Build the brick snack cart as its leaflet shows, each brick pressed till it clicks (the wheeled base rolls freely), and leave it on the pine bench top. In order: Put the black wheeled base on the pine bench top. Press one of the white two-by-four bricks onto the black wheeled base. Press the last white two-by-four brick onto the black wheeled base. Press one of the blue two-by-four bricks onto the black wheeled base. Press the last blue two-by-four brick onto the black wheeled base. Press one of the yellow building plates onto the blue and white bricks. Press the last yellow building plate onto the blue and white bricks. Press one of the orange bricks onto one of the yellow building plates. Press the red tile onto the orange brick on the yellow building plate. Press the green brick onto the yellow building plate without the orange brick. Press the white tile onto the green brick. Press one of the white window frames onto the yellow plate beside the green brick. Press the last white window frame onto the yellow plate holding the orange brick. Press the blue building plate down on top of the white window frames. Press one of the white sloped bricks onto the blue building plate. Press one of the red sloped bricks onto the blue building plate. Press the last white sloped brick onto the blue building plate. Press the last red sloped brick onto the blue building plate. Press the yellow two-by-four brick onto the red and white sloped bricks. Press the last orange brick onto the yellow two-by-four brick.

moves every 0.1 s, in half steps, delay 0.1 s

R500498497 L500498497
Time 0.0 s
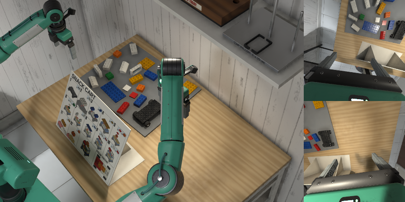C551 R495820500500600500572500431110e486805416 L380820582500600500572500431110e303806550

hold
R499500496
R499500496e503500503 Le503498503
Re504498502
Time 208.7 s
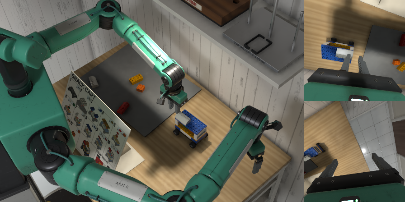C551 R554820443500600500543500410110e494768372 L490860531501600501428500569024e425777596

L398516552500488500500
L397522550501488502500
L399524549501490502500
L400526551500490500500
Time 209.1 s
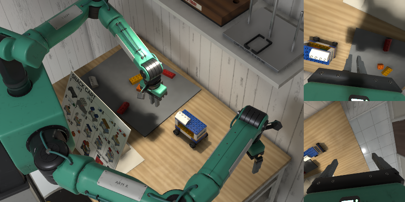C551 R554820443500600500543500410110e494768372 L472863541501600500423500563015e414776607

L405528551500490500500
L409532550499490503500e427508545
L412536547499488503500
L418538541500490500500
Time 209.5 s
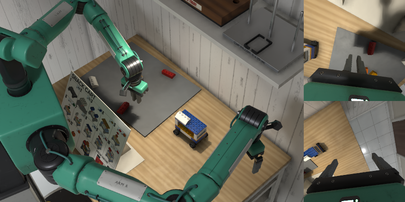C551 R554820444500600500543500410110e494768372 L452869551501600500418500557015e398778618

L428540535500492500500
L446540526500494500500
L469538515
L490536503
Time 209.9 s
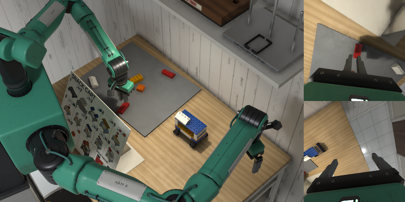C551 R554820444500600500543500410110e494769372 L437878558501600500415501552015e384782624

L502524499
L502514499
L500506500
hold
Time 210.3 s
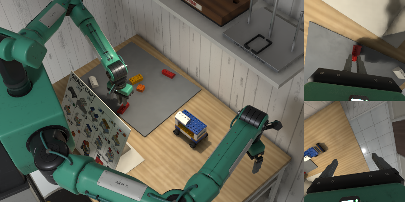C551 R554820444500600500543500410110e494769372 L436884559500600500414500552015e384785623

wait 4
L500498500
hold
L499498498
hold
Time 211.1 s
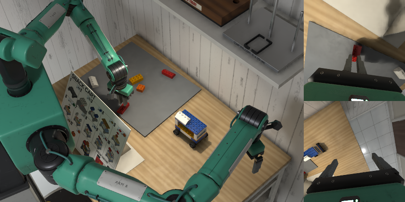C551 R554820444500600500543500410110e494769372 L436884559500600500414500552015e385786623

hold
hold
L497512499
L496524497
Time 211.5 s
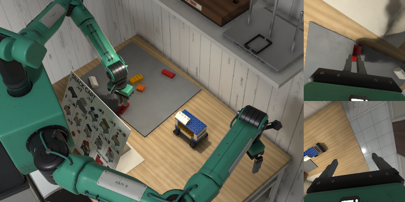C551 R554820444500600500543500410110e494769372 L436884559501600500414500552015e385786623

L497528499
L498524501e509510495
L497516502e509504495
L498508501
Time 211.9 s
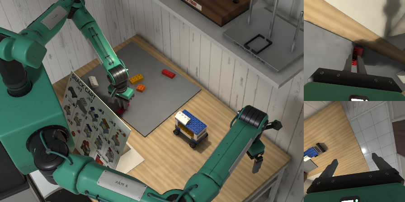C551 R554820444500600500543500410110e494768372 L436890559500600500414500552015e386789622

hold
hold
L497500499500500500485
hold
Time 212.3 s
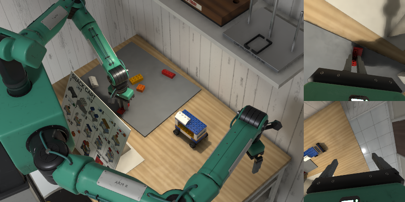C551 R554820444500600500543500410110e494768372 L436890559500600500414500552014e387789622

hold
hold
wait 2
L507482496500496500500
L520464487500488500500
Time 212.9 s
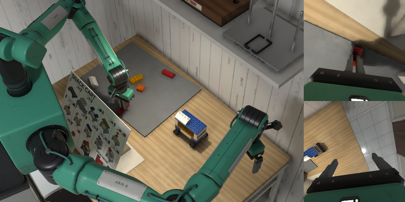C551 R554820444500600500543500410110e494768372 L436890559500600500414500552008e387788622

L541450475500480500500
L561446466500472500500
L572448460500466500500
L572452456500464500500
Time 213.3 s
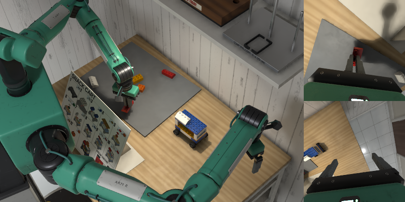C551 R554820444500600500543500410110e494768372 L445881554500600500408500539008e393786620

L573458458500464500500e567490460
L575460458500464500500e566490459
L574464457500464500500e564494455
L572466453499464498500e562498452
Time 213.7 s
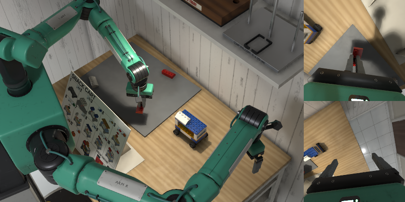C551 R554820444500600500543500410110e494768372 L461872545500600500401500514008e406784612

L574466452501464497500e560496451
L573468455501464497500e560496446
L573470455500464500500
L570474457500464500500
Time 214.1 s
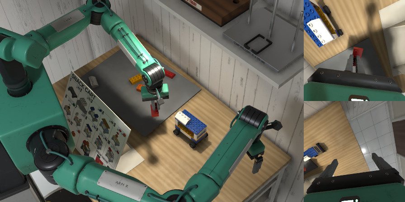C551 R554820443500600500543500410110e494768372 L478865535500600501401500486008e419782602

L572474456499464498500
L573474455499464498500
L576476456499464498500
L577480457502462499500e550496424
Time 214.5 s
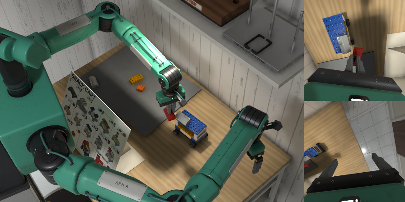C551 R554820443500600500543500410110e494768372 L496859525499600500409499458008e433783586

L576482460502464499500
L574484464499466498500
L560496469499470498500
L547508474501476497500
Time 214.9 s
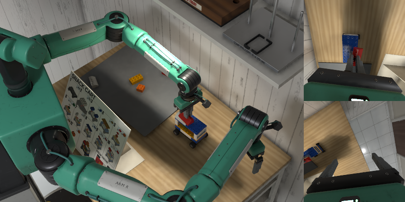C551 R554820443500600500543500410110e494769372 L511856517499600500422499438008e440782574

L527522483501486497500
L508530493
L497528502
L497520502
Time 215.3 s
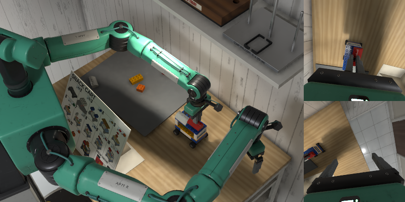C551 R554820443500600500543500410110e494769372 L518861513500600501430500429008e443786566

L497512502
L497506499
hold
hold
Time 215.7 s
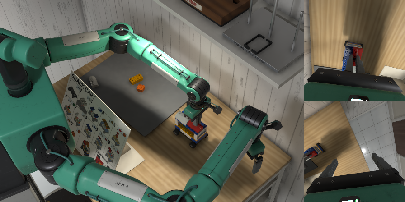C551 R554820443500600500543500410110e494769372 L518864513500600501429500429008e443788565

L497498502
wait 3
L496498500
hold
L495498503
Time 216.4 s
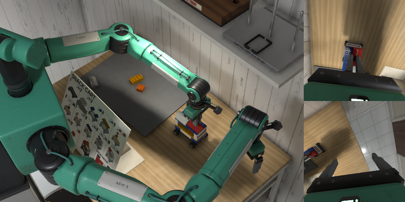C551 R554820443500600500543500410110e494769372 L518864513500600501429500429008e443788566

hold
hold
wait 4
L495500503
L491502505500502500500e503500496
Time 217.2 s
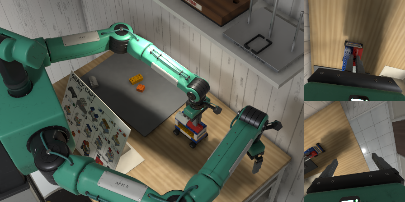C551 R554820443500600500543500410110e494769372 L517864513500600501429500429008e443788566

L491502505e498496501
L493500504
L493502504
L495504503
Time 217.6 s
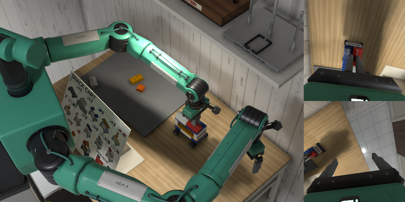C551 R554820443500600500543500410110e494768372 L516865514500600501429500430008e443788567

L495506503
hold
L496502500
hold
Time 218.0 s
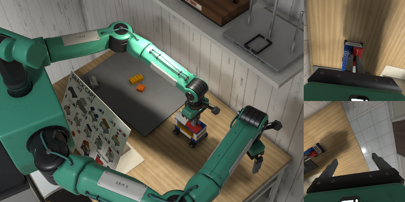C551 R554820443500600500543500410110e494768372 L516866514500600501429500430008e442788567

hold
L496506500500500500507
L496510500
L494514501
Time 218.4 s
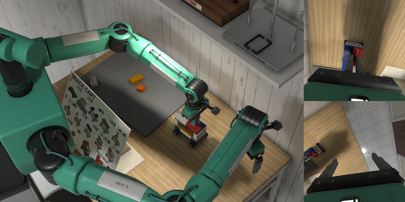C551 R554820443500600500543500410110e494768372 L516866514500600501429501430008e442788567

L494518501
L496524500
L496528500
L496528500
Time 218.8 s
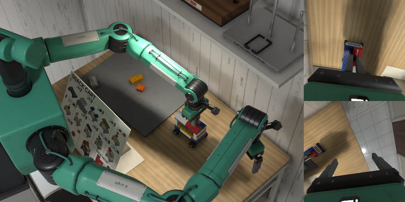C551 R554820443500600500543500410110e494768372 L516867514500600501429501430009e442789567

L495534503
L495538503
L496542505
hold
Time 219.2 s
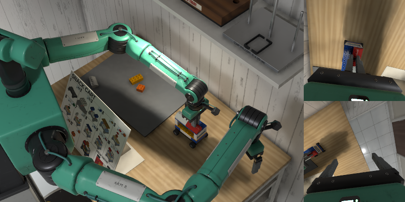C551 R553820443500600500543500410110e494768372 L516867514501600501429501430009e443790566

L496544505
hold
hold
L493520504501500502490
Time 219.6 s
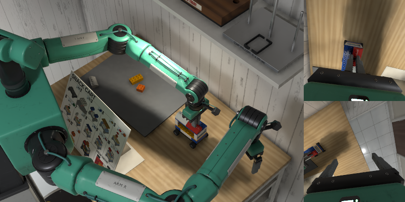C551 R553820443500600500543500410110e494769372 L517867514501600500429501430009e443790566

L493502504
L494498501
L494498501500500500514
L494498501500500500507
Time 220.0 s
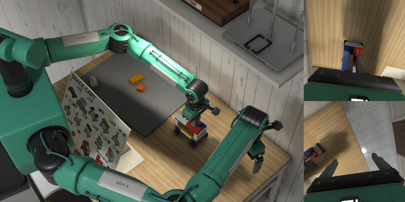C551 R554821444500600500543500410110e494769372 L516867514500600500429500430009e442789567

hold
hold
hold
L497498502
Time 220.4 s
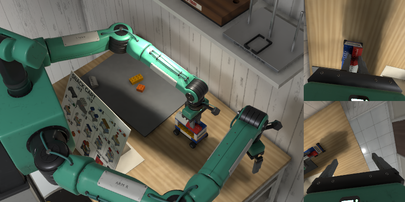C551 R554820443500600500543500410110e494768372 L516867514499600500429500430023e442790567

hold
hold
hold
hold
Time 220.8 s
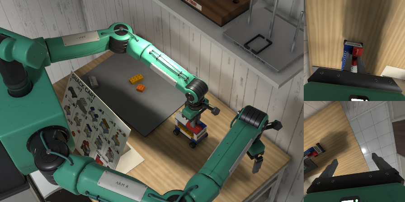C551 R554820443500600500543500410110e494768372 L516867514500600500429500430016e442789567

hold
L498488501
L497478502500498500500
L484472513500494500500e495480516
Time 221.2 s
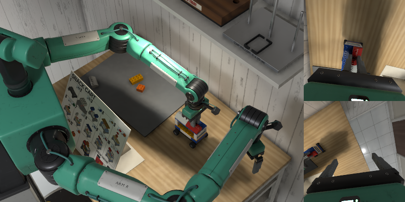C551 R554820443500600500543500410110e494768372 L516865514499600500429500430016e442788568

L468472525500492500540
L446476539500486500540
L428484551500480500540
L417492564500478500523
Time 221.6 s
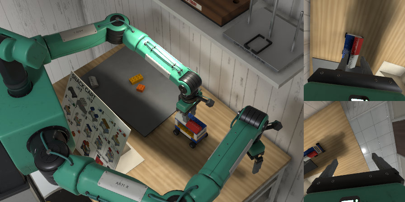C551 R554820443500600500543500410110e494768372 L508860520500600501435500424050e439785576

L413494569500476500500e445488586
L410496568500476500500e440486581
L405496568498476501500e433488581
L403502568499476503500
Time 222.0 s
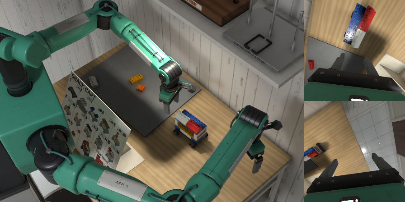C551 R554820443500600500543500410110e494768372 L487859536500600500451500413062e423781599

L404508567501474502500
L407510568501474502500
L410510568498476501500e416500563
L409510571498476501500e411496558
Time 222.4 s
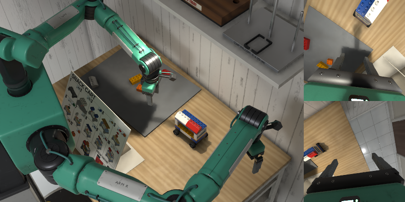C551 R554820443500600500543500410110e494768372 L470861548500600500466500406062e410781610

L411510570501476502500
L411512566501476502500
L408514560500476500500
L407516563500476500500
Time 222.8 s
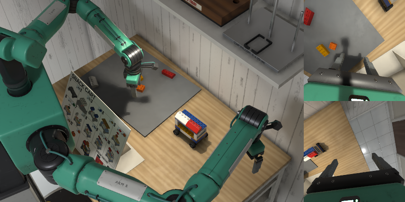C551 R554820444500600500543500410110e494768372 L449864563500600500485500401062e384781624

L408518565501476502500e397502529
L412516565501476502500e396498523
L417514564500476500500e392494519
L415516565500476500500
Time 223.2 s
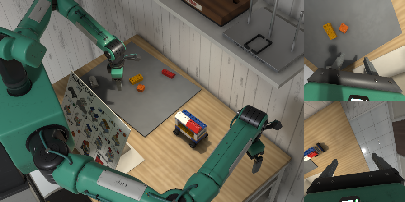C551 R554820444500600500543500410110e494768372 L432867575500600500501500400062e366781628

L413518566500476500500
L412518567500476500500
L411522566501476502500
L412524565501476502500
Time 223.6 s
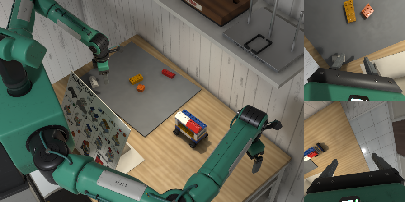C551 R554820444500600500543500410110e494768372 L412872591500600500521500402062e334780628

L415526561500478500500
L429528549500482500500
L447530536500486500500
L473532517
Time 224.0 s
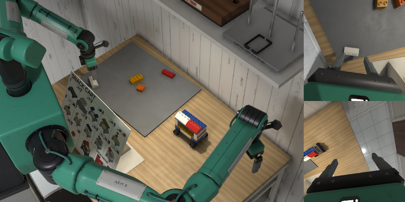C551 R553820444500600500543500410110e494768372 L398877601500600500533500406062e319779625

L491534505
L501524497
L501512497
hold
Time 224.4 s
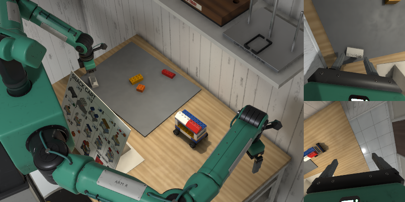C551 R554820444500600500543500410110e494769372 L396884603500600499535500406062e319780625

L499500498
hold
hold
hold
L499498498
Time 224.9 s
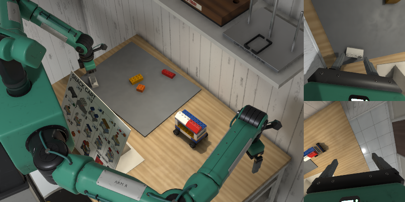C551 R554820444500600500543500410110e494768372 L396884602500600500535500406062e319780625

L500498496
L502498495500498500500
L501498497
hold
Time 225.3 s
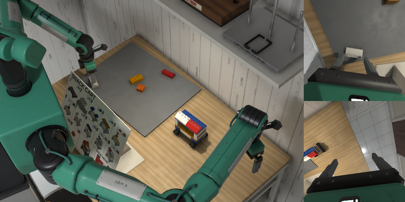C551 R554820444500600500543500410110e494768372 L396884602500600500535500406062e320781625

hold
hold
L497510499
L497520499
L497524499
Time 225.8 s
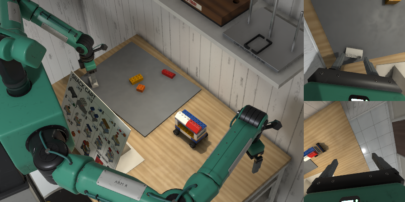C551 R554820444500600500543500410110e494768372 L396885602499600500535500406062e321781625

L496524497
L499518498
L499510498
hold
